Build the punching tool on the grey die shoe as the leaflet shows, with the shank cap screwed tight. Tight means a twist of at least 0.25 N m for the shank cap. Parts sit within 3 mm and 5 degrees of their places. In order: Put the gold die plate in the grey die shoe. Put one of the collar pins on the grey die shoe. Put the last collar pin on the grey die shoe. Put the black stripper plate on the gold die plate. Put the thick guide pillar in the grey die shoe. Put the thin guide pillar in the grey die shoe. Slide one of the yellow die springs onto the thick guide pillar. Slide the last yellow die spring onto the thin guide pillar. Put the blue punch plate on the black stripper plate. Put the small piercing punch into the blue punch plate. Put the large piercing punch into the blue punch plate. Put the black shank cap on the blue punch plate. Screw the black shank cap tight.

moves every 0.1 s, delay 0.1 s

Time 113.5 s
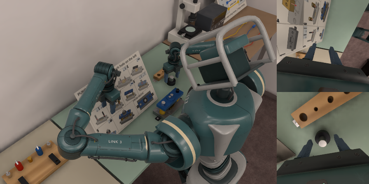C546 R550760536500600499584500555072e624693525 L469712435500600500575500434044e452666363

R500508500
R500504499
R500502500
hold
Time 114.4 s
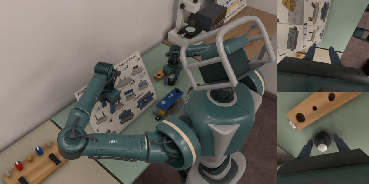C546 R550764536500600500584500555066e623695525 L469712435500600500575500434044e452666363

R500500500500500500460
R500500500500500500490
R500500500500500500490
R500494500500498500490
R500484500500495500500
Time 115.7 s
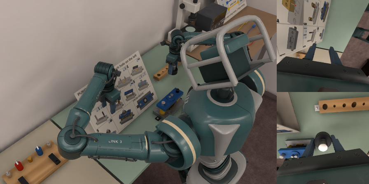C546 R549733525500600500549500587053e624683525 L470713435500600500575500434044e452667363

R494489452499478500500
R493496450500478500500
R493500451500479500500
R494503451499479500500
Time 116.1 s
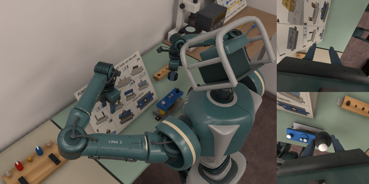C546 R546728505500600501518499598053e618682526 L469712435500600500575500434044e452667363

R495507458499481500500
R496511467499485500500
R497513478500489500500
R499512491500495500500
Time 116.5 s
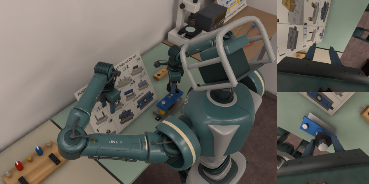C546 R544731487500600500489500599053e608683527 L469712435500600500575500434044e452667363

R500509498
R500505500
R500502500500500500500
R500501500
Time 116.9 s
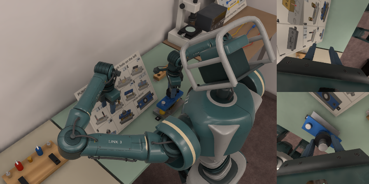C546 R544735484500600500485500599053e606686526 L469712435500600500575500434044e452667363

hold
hold
hold
R500501500
R500504501
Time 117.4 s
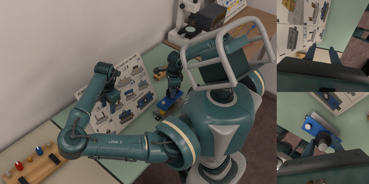C546 R544736484500600500485500599053e606686526 L469712435500600500575500434044e452667363

R500504501
R499503500
R499502500
R500503500
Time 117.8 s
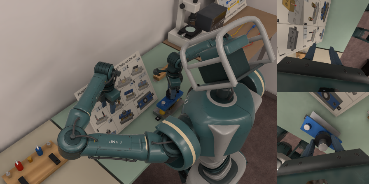C546 R544738485500600500485500599053e606687526 L469712435500600500575500434044e452667363

R500507500
R500510500
R500509500
R501507500
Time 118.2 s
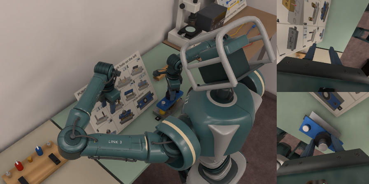C546 R544741485500600500485500599053e606688526 L469712435500600500575500434044e452667363

R501506500
hold
hold
hold
R501506500500521499500
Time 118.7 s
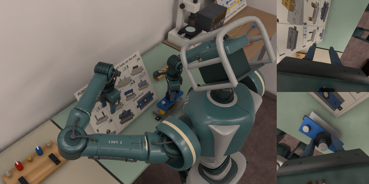C546 R544741485500600501485499599053e606689526 L470712435500600500575500434044e452667363

R501506500500543499500e500502500
R501506500499551499500e500503499
R501506500499552499500e500504499
R501506500499552499500e500505499
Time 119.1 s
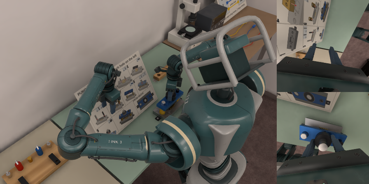C546 R544741485500600501534499594053e606689526 L470712435500600500575500434044e452666363

R501506499499552499500e501504500
R500506499499552499500
R500506499499551499500
R500506499500551499500
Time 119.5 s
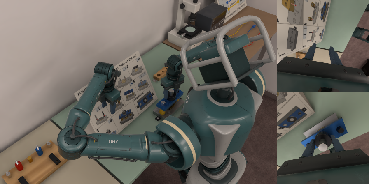C546 R544741485500600501590500543053e606690526 L470712435500600500575500434044e452666363

R500506499500552499500
R500506499500552500500
R499506499500552500500
R499506499500551499500
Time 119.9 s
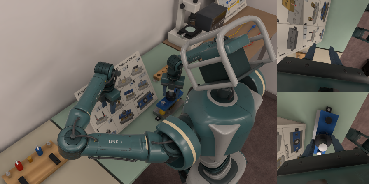C546 R544741485500600501594500467053e606691526 L470712435500600500575500434044e452666363

R499506499500551500500e500502500
R499506499500551500500
R499505499499552500500
R498505499499552500500
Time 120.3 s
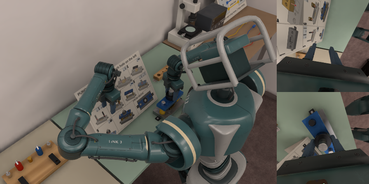C546 R544742485500600501545501411053e606692526 L470712435500600500575500434044e452666363

R498505499500551500500
R499505500500552500500
R499505500500552500500
R499505500500551499500e500503500
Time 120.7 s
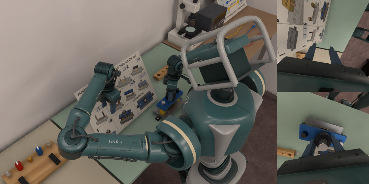C546 R544742485500600500469500405053e606694526 L470712435500600500575500434044e452666363

R499505500500552499500e498504499
R499505500500552500500e500505499
R499505500500552500500e500505499
R499505501500552499500e501505500
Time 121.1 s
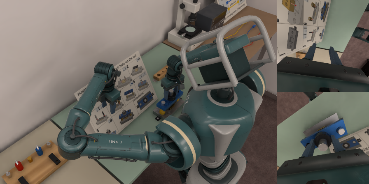C546 R544742484500600500412500453053e606695525 L470712435500600500575500434044e452666363

R500505501500552499500e500506499
R500505501500552500500e502506499
R500505501500549500500e501505499
R500505501500530499500
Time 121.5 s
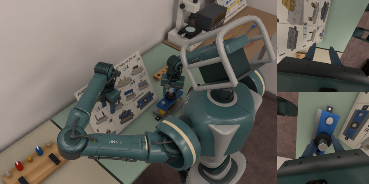C546 R544742484500600501404500529053e606696525 L469712435500600500575500434044e452666363

R500505501499511499500
hold
hold
R501506501500500500510
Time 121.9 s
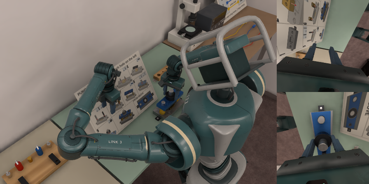C546 R544742485500600500415500553053e606697525 L470712435500600500575500434044e452666363

R501506501500500500508
hold
hold
R500499499500489500500
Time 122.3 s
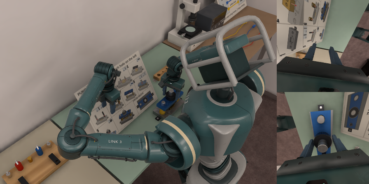C546 R544743485500600500415500553061e607698525 L469712435500600500575500434044e452666363

R500500500500468500500
R500500500500454500500
R500500500500449500500
R500500500500448500500
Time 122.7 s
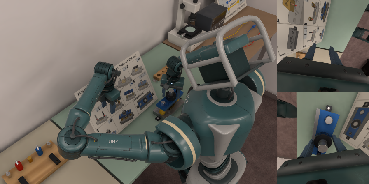C546 R544743485500600500401500515061e606697525 L469712435500600500575500434044e452666363

R500500500499448500500
R500500500499449501500e502494501
R500500500500449501500
R500500500500449500500
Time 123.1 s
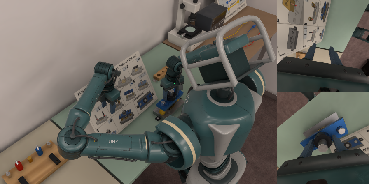C546 R544743485500600500420500441061e606695525 L469712435500600500575500434044e452666363

R500500500500448500500
R500500500500449501500
R500500500500449501500
R500500500499448500500
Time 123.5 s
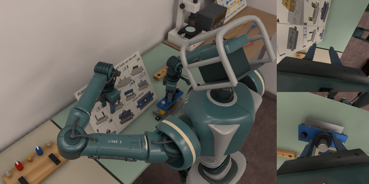C546 R544743485500600500484500401061e606694526 L469712435500600500575500434044e452666363

R500500500499448500500
R500500500500449501500e501493501
R500500500500449501500
R500500500500449500500
